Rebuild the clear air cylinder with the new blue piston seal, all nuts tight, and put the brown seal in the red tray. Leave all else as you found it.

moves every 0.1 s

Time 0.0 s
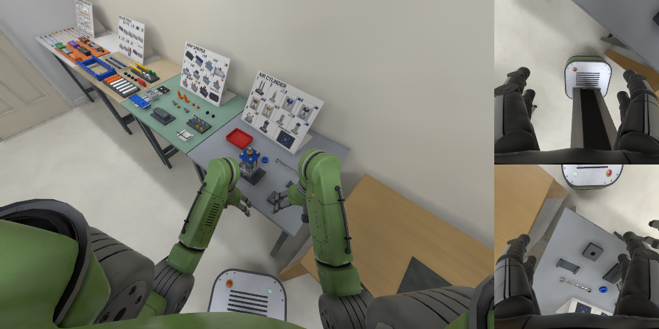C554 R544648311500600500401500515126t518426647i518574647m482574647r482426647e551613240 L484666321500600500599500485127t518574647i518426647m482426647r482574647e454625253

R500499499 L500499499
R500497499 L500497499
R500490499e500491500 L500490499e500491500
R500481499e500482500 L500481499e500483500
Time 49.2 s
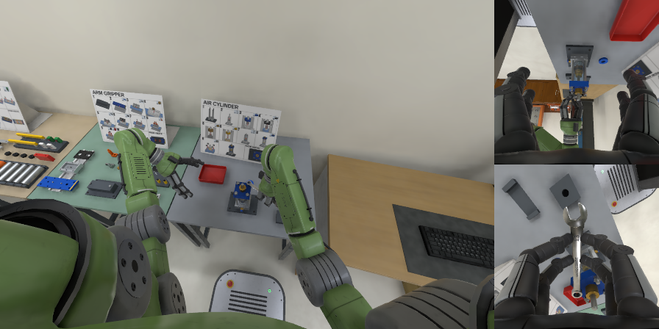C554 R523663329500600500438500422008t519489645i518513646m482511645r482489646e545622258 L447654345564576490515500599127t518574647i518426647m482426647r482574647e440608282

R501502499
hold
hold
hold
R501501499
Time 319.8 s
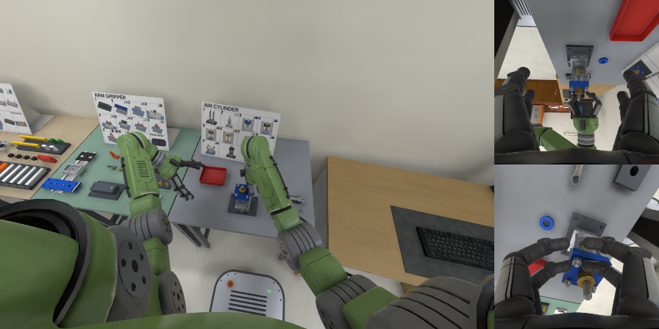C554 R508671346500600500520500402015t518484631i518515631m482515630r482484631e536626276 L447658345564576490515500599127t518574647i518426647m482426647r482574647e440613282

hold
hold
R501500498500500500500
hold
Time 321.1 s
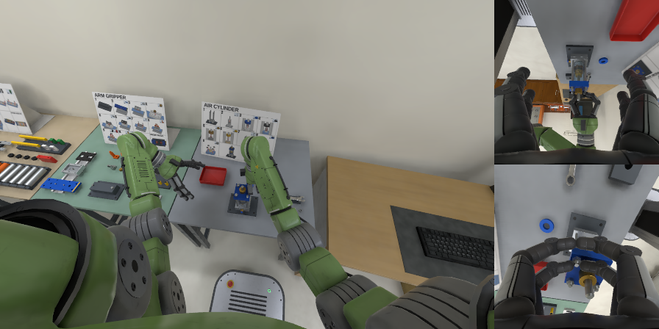C554 R508671346500600500511500401000t518493631i518507632m482512631r482488631e536626276 L447658345564576490515500599127t518574647i518426647m482426647r482574647e440613282

Rt500501497i500495496m500493497r500507497
Rt500502497i500494496m500492497r500508497
Rt500503497i500494496m500491496r500508496
Rt500504498i500493497m500490496r500509496
R501500500500489500500i500493496m500489495r500510495
R500500503500471500500t500505497i500492495m500489494r500511494
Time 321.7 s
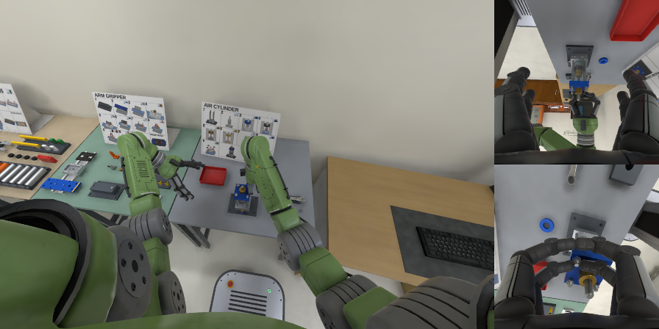C554 R508671346500600500516500401000t518493630i518505630m482511631r482488631e536625276 L447658345564576490515500599127t518574647i518426647m482426647r482574647e440613282

R498500505500457500500i500492495m500488494r500512494
R497500506500452500500t500506497i500491495m500487493r500513493
R496500505501451500500i500490494m500486492r500514492
R495500504501451500500t500507496
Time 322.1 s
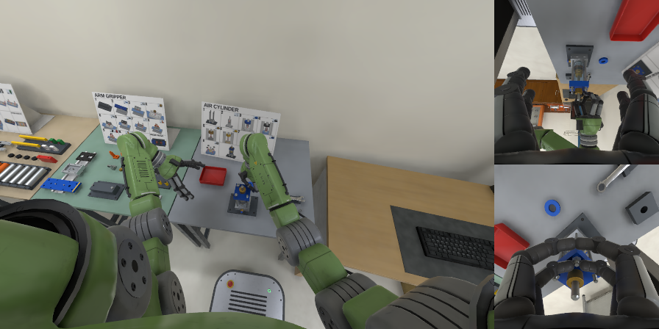C554 R507671349500600500572500431000t518493630i518505630m482511631r482488631e535622278 L447658345564576490515500599127t518574647i518426647m482426647r482574647e440613282

R495500503501461500500i500489492m500485491r500515491
R497500501500480500500t500508495i500488492m500484491r500516491
Ri500487491m500483490r500516490
Rt500509494i500486491m500482489r500517489
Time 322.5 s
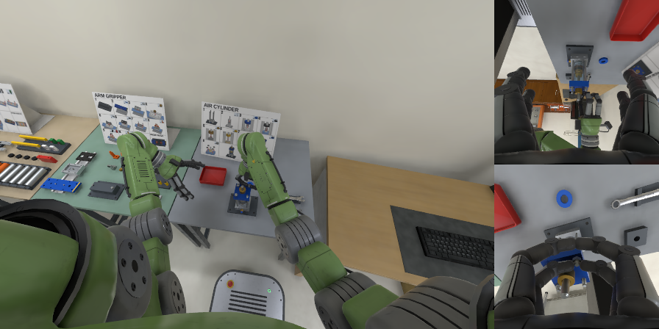C554 R505671350500600500592500461000t518494630i518505630m482512631r482488631e534620279 L447658345564576490515500599127t518574647i518426647m482426647r482574647e440613282

Ri500486490r500518489
Rt500507495i500488492m500483490r500516490
Rt500501498i500497496m500491494r500508494
Rt500493500i500507500m500500498r500499498
Rt500491501i500511501m500504499r500496499
Rm500504500r500495500
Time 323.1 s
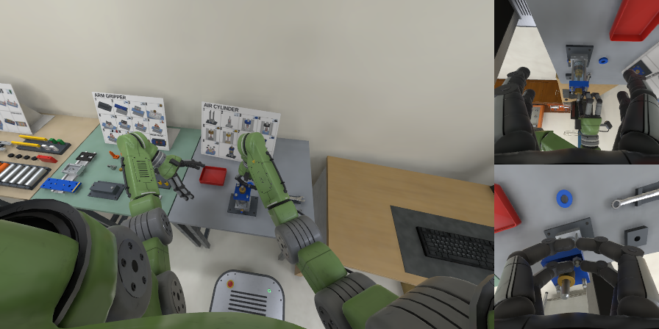C554 R505671349500600500592500461005t518488629i518509629m482513630r482488630e534620279 L447658345564576490515500599127t518574647i518426647m482426647r482574647e440613282

R501499499m500504500r500496501
Rm500501500
hold
R503499498501511500500
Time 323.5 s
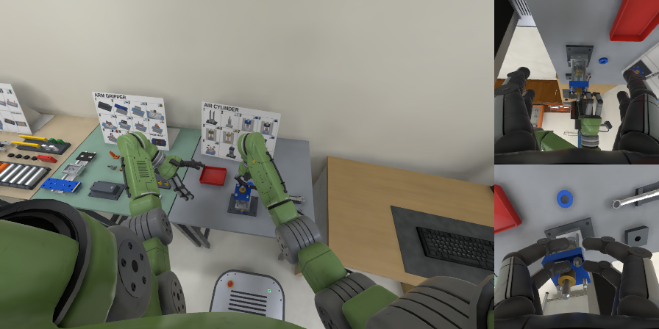C554 R505671349500600500592500460015t518484630i518515630m482516630r482484630e534621279 L447658345564576490515500599127t518574647i518426647m482426647r482574647e440613281

R505499496500529500500
R506500494500543500500
R506500494500548500500
R505499493500549500500
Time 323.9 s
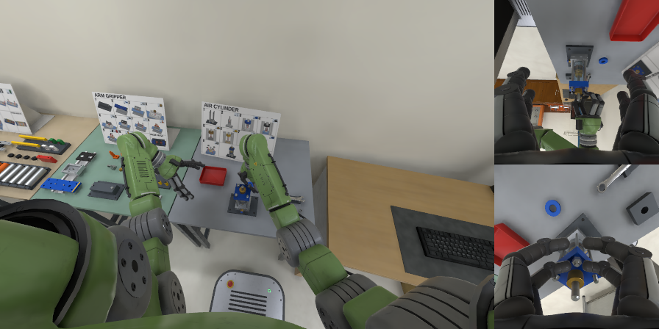C554 R507671348500600500559500419015t518484630i518515630m482516630r482484630e535623277 L447658345564576490515500599127t518574647i518426647m482426647r482574647e440613282

R504499492500548500500
R503499493500538500500
R501500496500520500500
R501499499
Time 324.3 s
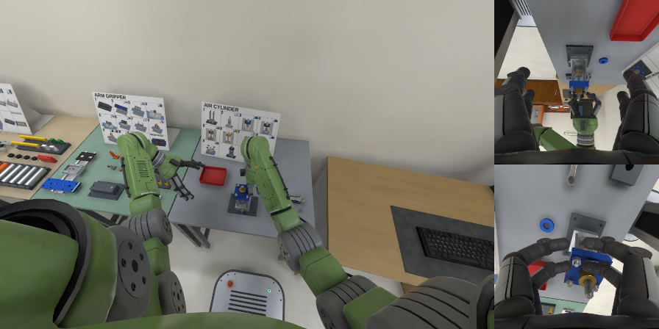C554 R508671346500600500511500401015t518484630i518515630m482516630r482484630e536626276 L447658345564576490515500599127t518574647i518426647m482426647r482574647e440613282

hold
hold
Rt500506500i500495500m500495500r500505500
hold
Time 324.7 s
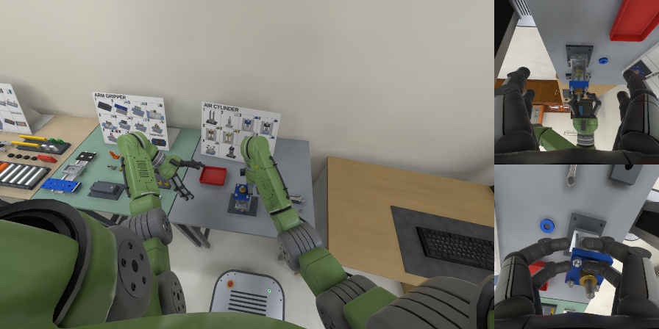C554 R508671346500600500511500401010t518487631i518513631m482514630r482486631e536625276 L447658345564576490515500599127t518574647i518426647m482426647r482574647e440613282

Ri500495500r500505500
Rt500503500i500495500m500495500r500505500
Rt500503500i500495500m500501500r500501500
Rt500503500i500495500
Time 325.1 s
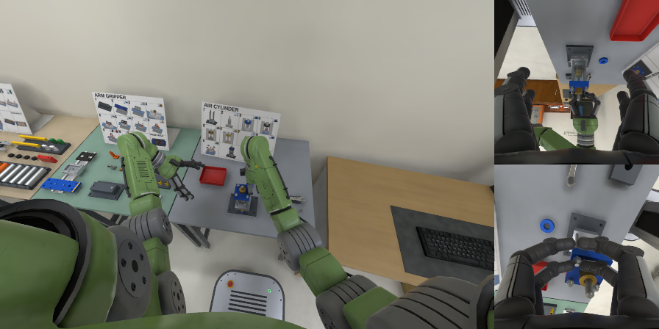C554 R508671346500600500511500401001t518491631i518508631m482512631r482488631e536625276 L447658345564576490515500599127t518574647i518426647m482426647r482574647e440613282

Rt500504500i500496500m500500499r500500499
R501500498t500499499i500499499m500498499r500502499
Rt500504496i500492494m500490495r500510495
Rt500511491i500482486m500480487r500520487
Rt500518486i500474477m500471477r500529476
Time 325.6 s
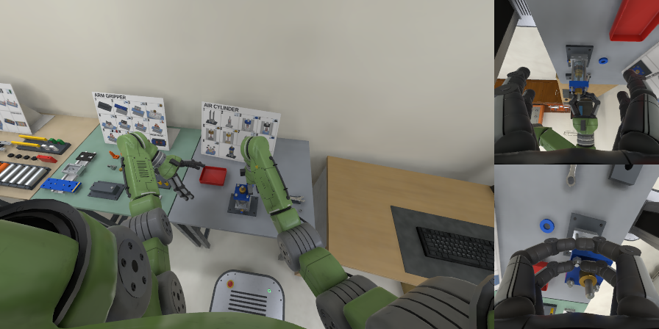C554 R508671346500600500511500401000t518494629i518504629m482512631r482488631e536625275 L447658345564576490515500599127t518574647i518426647m482426647r482574647e440613281

Rt500518485i500474476m500469474r500531473
R500499500500490500500t500517486i500474477r500531474
R499499503500471500500
R498499505500457500500
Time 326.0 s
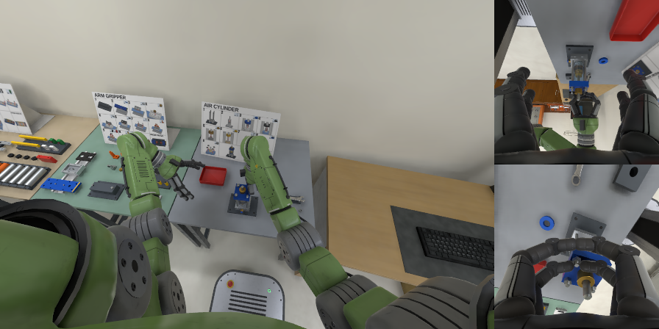C554 R508671347500600500528500404000t518494628i518504629m482512631r482488631e536625276 L447658345564576490515500599127t518574647i518426647m482426647r482574647e440613282

R497499506500451500500
R496499505500451500500t500517486
R495499504501452501500
R496499502501462501500
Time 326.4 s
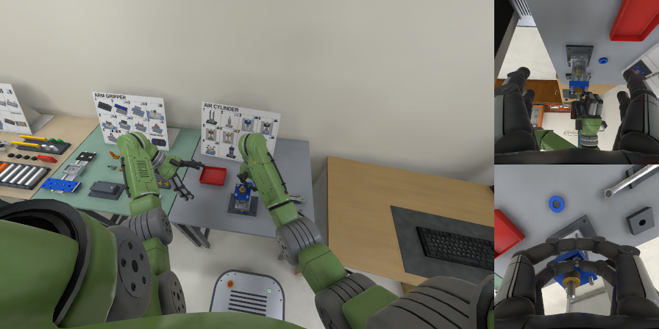C554 R506671349500600500583500445000t518494628i518504629m482512631r482488631e535621278 L447658345564576490515500599127t518574647i518426647m482426647r482574647e440613282

R498499501500480500500m500469474
hold
hold
hold
Rt500511491i500481485m500476482r500524482
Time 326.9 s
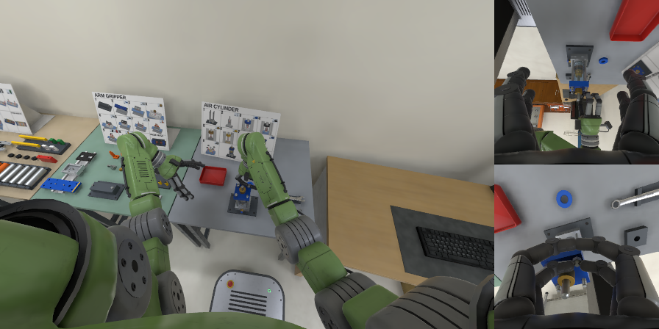C554 R505671350500600500592500460000t518494628i518504629m482512631r482488631e534620279 L447658345564576490515500599127t518574647i518426647m482426647r482574647e440613282

Rt500500498i500497496m500490493r500510493
Rt500491502i500510502m500502499r500498499
Rt500491502i500511502m500504499r500496499
R501499499m500504500r500495500
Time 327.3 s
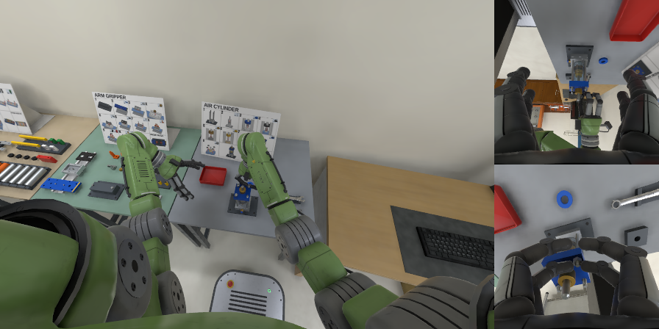C554 R505671350500600500592500460010t518486630i518512630m482514630r482487630e534620279 L447658345564576490515500599127t518574647i518426647m482426647r482574647e440613282

Ri500505501
Rr500499501
R501499498500503500500
R503499497500519500500
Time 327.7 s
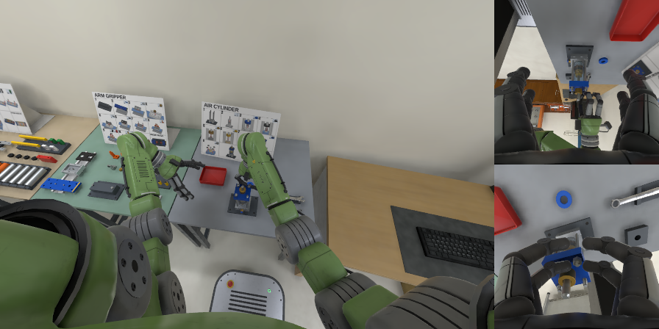C554 R505671349500600500590500456014t518485630i518515630m482516630r482484631e534620279 L447658345564576490515500599127t518574647i518426647m482426647r482574647e440613282

R506500495500537500500
R507500494500547500500
R506500493500549500500
R504499492500549500500
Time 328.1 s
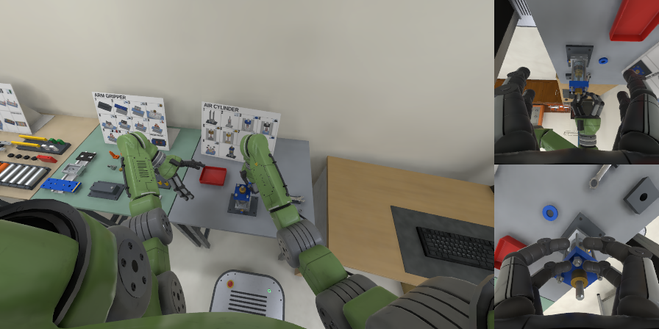C554 R508671347500600500544500410014t518485630i518515630m482516630r482485631e535623277 L447658345564576490515500599127t518574647i518426647m482426647r482574647e440613281

R503500492500545500500
R502499495500529500500
hold
hold
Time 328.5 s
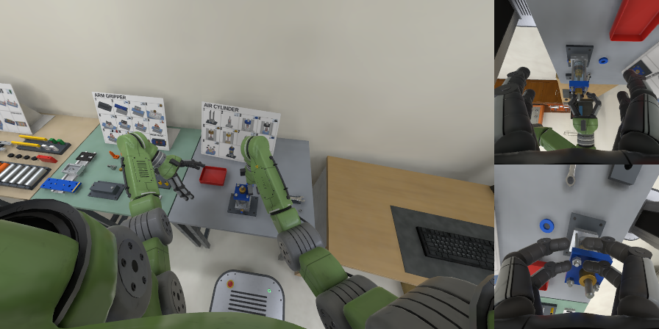C554 R508671346500600500511500401014t518485630i518515630m482516630r482485631e536625276 L447658345564576490515500599127t518574647i518426647m482426647r482574647e440613282

hold
Rt500505500i500495500m500495500r500505499
hold
Rt500505500r500505500
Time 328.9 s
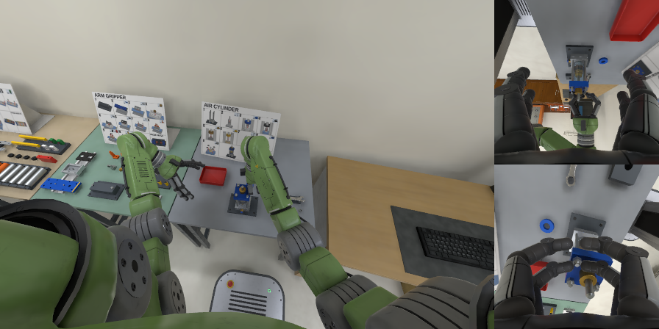C554 R508671346500600500511500401006t518489630i518511630m482512630r482488630e536625276 L447658345564576490515500599127t518574647i518426647m482426647r482574647e440613282

Rt500503500i500495500m500495500r500505500
Rt500503500i500495500m500500501r500499500
Rt500503500i500495500m500500499r500500499
Rt500504500i500496500m500500499
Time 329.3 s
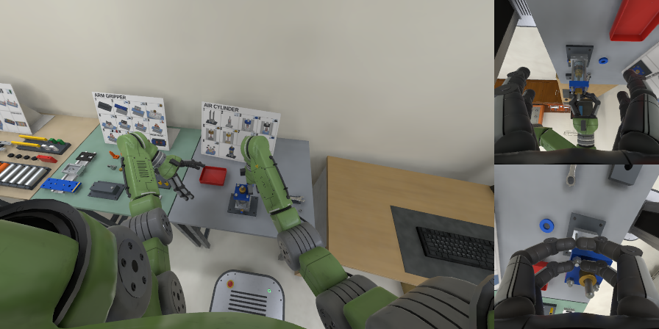C554 R508671346500600500511500401000t518493631i518506631m482512631r482488631e536625276 L447658345564576490515500599127t518574647i518426647m482426647r482574647e440613282

Rt500504500
Rt500503497i500493495m500491496r500508496
Rt500510491i500482486m500480488r500519488
Rt500516485i500473476m500471478r500528478
Rt500518485i500472475m500469474r500531475
R500500501500490500500i500473476r500531474
R500500504500472500500
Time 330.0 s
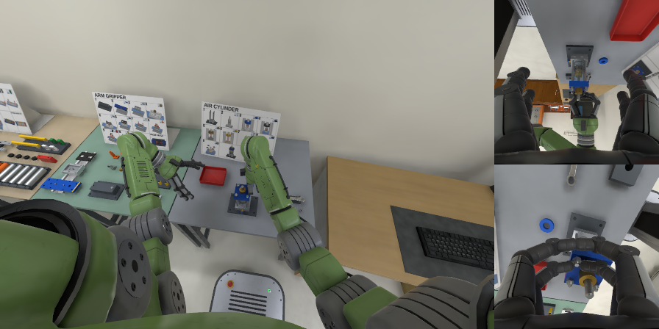C554 R508671346500600500516500401000t518495629i518504629m482512631r482488631e536625276 L447658345564576490515500599127t518574647i518426647m482426647r482574647e440613282

R498500505501457500500
R497500506501452500500
R496500505500451500500
R495500504500451500500
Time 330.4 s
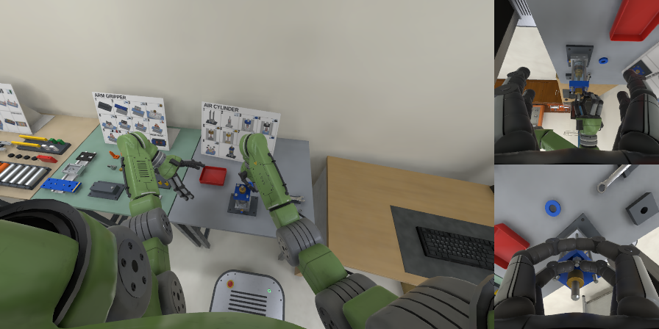C554 R507671349500600500566500425000t518495629i518504629m482512631r482488631e535622278 L447658345564576490515500599127t518574647i518426647m482426647r482574647e440613282

R496500503500462500500
R498500501501481501500
R500500500501495501500
hold
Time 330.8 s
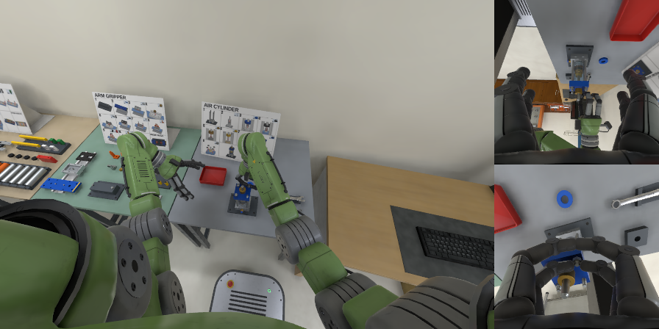C554 R505671350500600500592500461000t518495629i518504629m482512631r482488631e534620279 L447658345564576490515500599127t518574647i518426647m482426647r482574647e440613282

hold
Rt500515488i500476479m500471477r500528477
Rt500506495i500488491m500482488r500517488
Rt500494500i500505499m500497497r500502497
Rt500490502i500511502m500504500r500496500
Rr500495500
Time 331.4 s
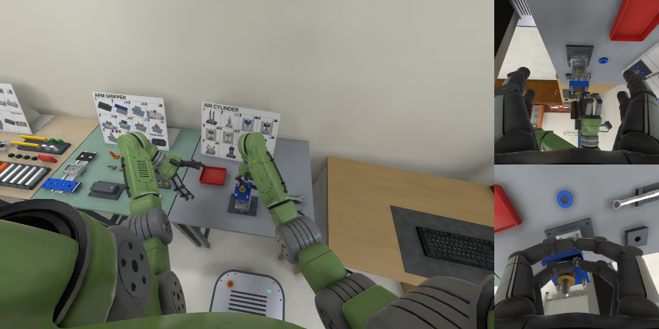C554 R505671350500600500592500460002t518490629i518508628m482512630r482488630e534621279 L447658345564576490515500599127t518574647i518426647m482426647r482574647e440613282

Rm500505501r500495501
Rm500502501r500498501
hold
R503499497500510500500i500501500m500499500
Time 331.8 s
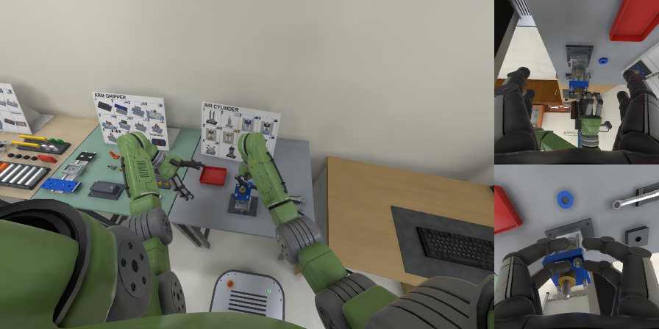C554 R505671350500600500592501460014t518484631i518515631m482516631r482484631e535621278 L447658345564576490515500599127t518574647i518426647m482426647r482574647e440613281

R505499496500529500500
R506499495500543500500
R506499494500548500500
R505500492499549500500
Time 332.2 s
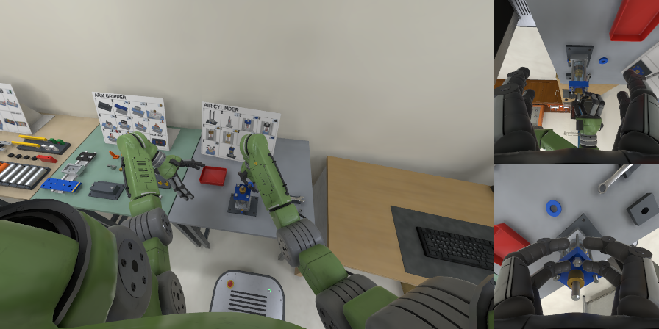C554 R507671348500600501559501420015t518484631i518515631m482515631r482484631e535623277 L447658345564576490515500599127t518574647i518426647m482426647r482574647e440613282

R504500491500549500500
R503499493500538500500
R501499496500519500500
hold
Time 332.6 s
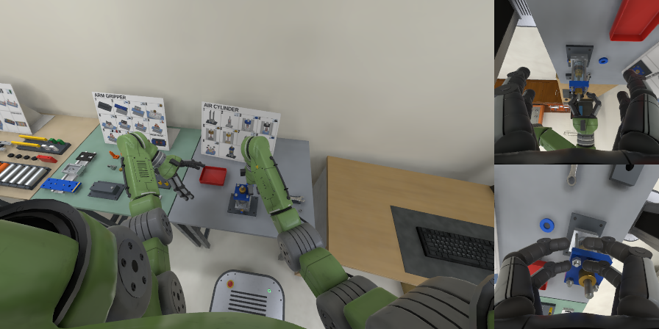C554 R508671346500600500512500401015t518484631i518516631m482515631r482484631e536625275 L447658345564576490515500599127t518574647i518426647m482426647r482574647e440613282

hold
R501499499500500500500
hold
hold
Rt500505500i500495500m500494500r500505500
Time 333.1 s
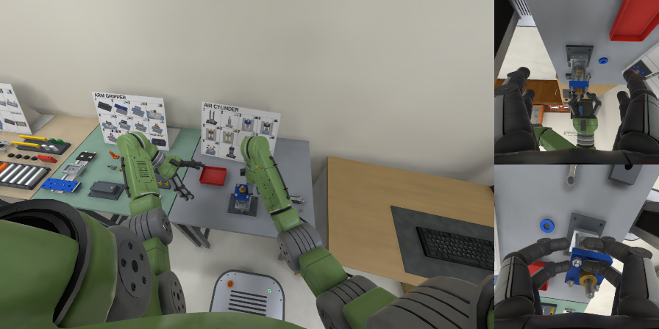C554 R508671346500600500511500401015t518484631i518515631m482515631r482484631e536625275 L447658345564576490515500599127t518574647i518426647m482426647r482574647e440613282

hold
Rt500505500i500495500r500506500
Rt500504500i500495500m500499500r500506500
Rt500503500i500495500m500499499r500501499
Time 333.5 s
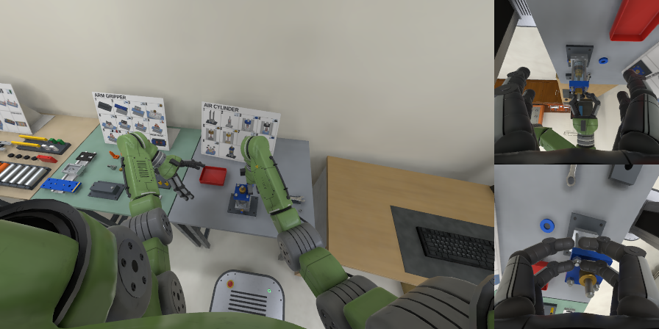C554 R508671346500600500511500401002t518491631i518509631m482512632r482489632e536625276 L447658345564576490515500599127t518574647i518426647m482426647r482574647e440613282

Rt500503500i500495500
Rt500504500i500496500m500499499
Rt500500499i500499499m500498499r500502499
Rt500504496i500492494m500491495r500510495
Rt500511491i500482486m500480487r500520487
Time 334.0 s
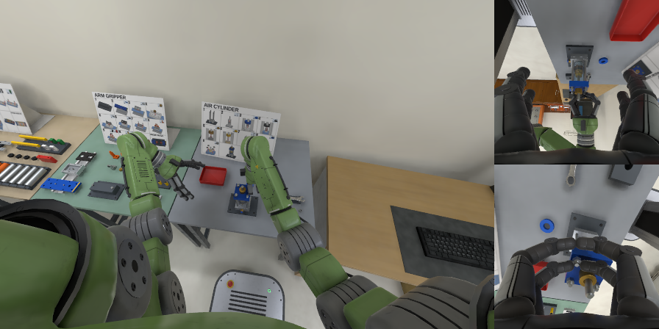C554 R508671346500600500511500401000t518493631i518506631m482512631r482488631e536625276 L447658345564576490515500599127t518574647i518426647m482426647r482574647e440613282

Rt500518486i500474477m500471477r500529477
Rt500518485i500473476m500469473r500531473
R500499500500490500500t500517486m500469474
R499499503500471500500
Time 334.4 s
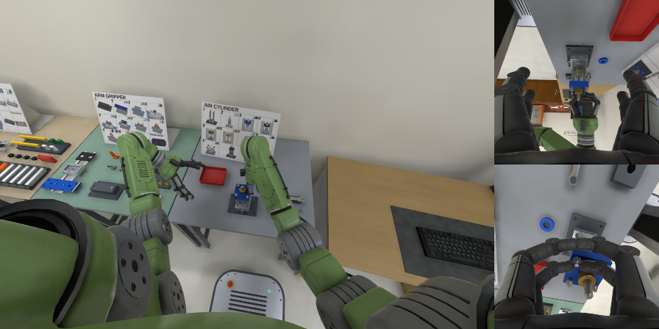C554 R508671346500600500521500402000t518495629i518504629m482512631r482488631e536625276 L447658345564576490515500599127t518574647i518426647m482426647r482574647e440613282

R498499505500457500500
R497499505500452500500t500517486
R496499505500451500500
R495499504501451500500e497497505
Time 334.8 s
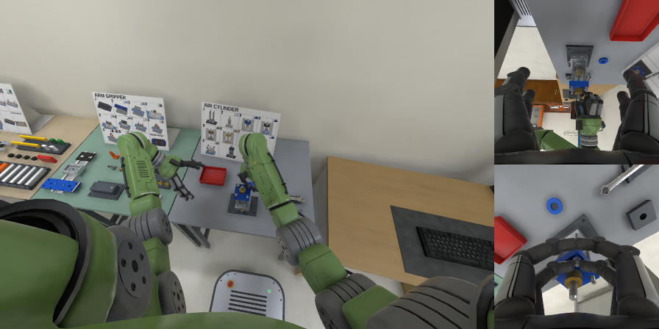C554 R506671349501600500578499438000t518495629i518504629m482512631r482488631e535622278 L447658345564576490515500599127t518574647i518426647m482426647r482574647e440613282

R496499502501462501500r500531474
R498499501500481501500
hold
R501499499
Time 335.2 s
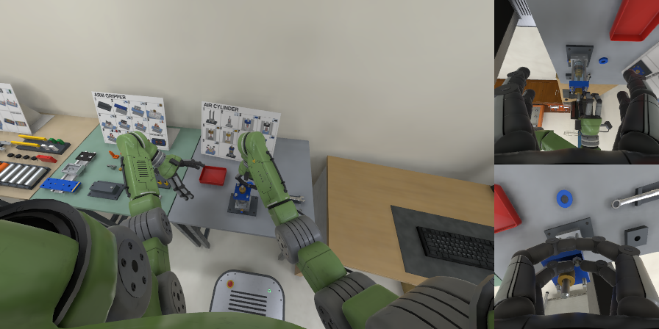C554 R505670350500600500592500460000t518495629i518504629m482512631r482488631e534621279 L447657345564576490515500599127t518574647i518426647m482426647r482574647e440612282

hold
Rt500515488i500476480m500471477r500529477
Rt500506495i500488491m500482488r500518488
Rt500494500i500505499m500497497r500502497
Rt500490502i500511502m500504500r500496500
Rr500495499
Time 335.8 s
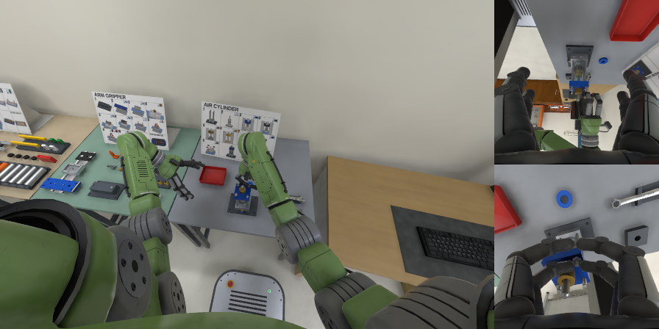C554 R505670349500600500592500460006t518488630i518510629m482513630r482487630e534621279 L447657345564576490515500599127t518574647i518426647m482426647r482574647e440612282

Rm500505500r500495500
Rm500502500r500498500
hold
R502500498500510500500
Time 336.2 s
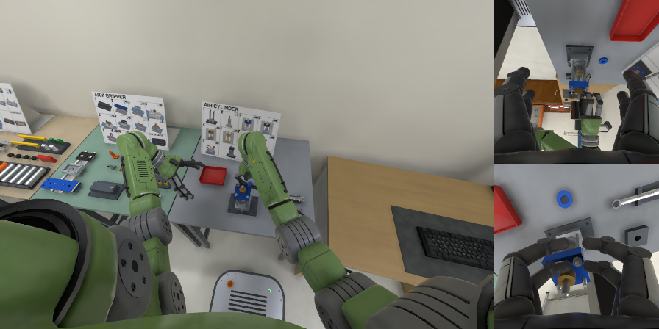C554 R505670349500600500591500460014t518484631i518515631m482516631r482484630e534621279 L447657345564576490515500599127t518574647i518426647m482426647r482574647e440612281

R505500496500529500500
R506500494500543500500
R506499493500548500500
R505500493500548500500
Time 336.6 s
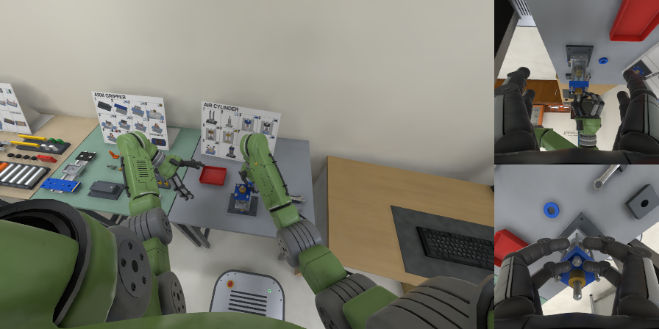C554 R507670348500600500552500415015t518484631i518515631m482516631r482484630e535623277 L447657345564576490515500599127t518574647i518426647m482426647r482574647e440612281

R504500493500549500500
R502500493500538500500
R501499496500520500500
hold
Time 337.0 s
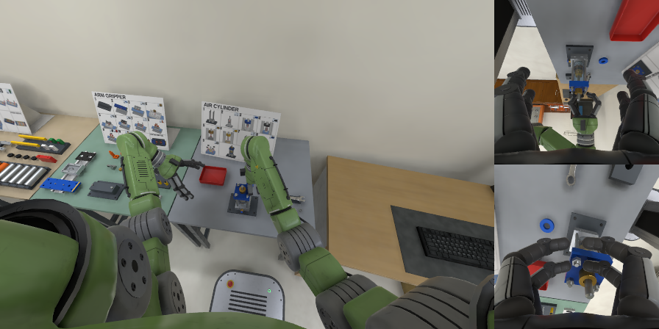C554 R508671346500600501511501401015t518484631i518515631m482516631r482484630e536626276 L447657345564576490515500599127t518574647i518426647m482426647r482574647e440612282

hold
hold
Rt500506500i500495500m500495500r500505500
hold
R502499499t500505500i500495500m500495500
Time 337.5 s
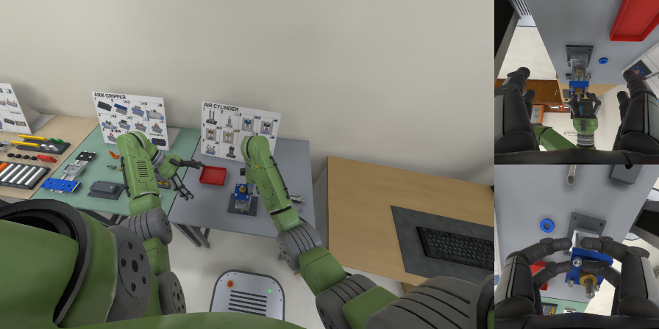C554 R508670346500600500511500401010t518487631i518513631m482514631r482486630e536626276 L447657345564576490515500599127t518574647i518426647m482426647r482574647e440612282

Rt500504500i500495500m500495500r500505500
Rt500503500i500495500m500500499r500505500
R501500499t500503500i500495500m500500499r500500499
Rt500504500i500496500m500500499r500500499
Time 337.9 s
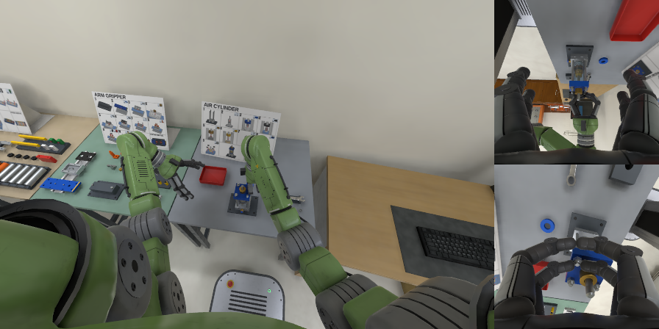C554 R508670346500600500511500401000t518492631i518507631m482513631r482489631e536626276 L447657345564576490515500599127t518574647i518426647m482426647r482574647e440612282

Rt500504496i500493495m500490495r500509495
Rt500510491i500483486m500480488r500519488
Rt500510491i500482486m500479487r500520487
Rm500479486r500521486
Rt500511493i500482487m500478486r500522486
